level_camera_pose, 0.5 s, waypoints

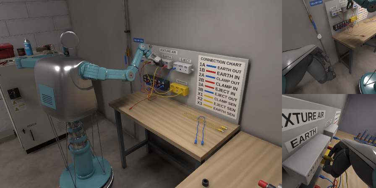R 139 477 1598, 39 87 31, 64 -1 -77, 3, tips 18 33 106, 19 58 107, 7 44 72. L -681 559 1767, 21 91 -37, -87 0 -49, 8, tips 18 -30 107, 18 -63 108, 6 -43 74. Base. Camera 790, -2 41 91, 100 6 0
R535619649539587531564499423003t500500500i500500500m500500500 L330640692521591463413500451008t500500500i500500500m500500500 B500500500

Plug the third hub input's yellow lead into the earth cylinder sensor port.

R535619649539587531564499423001t500509497i501492497m500500494
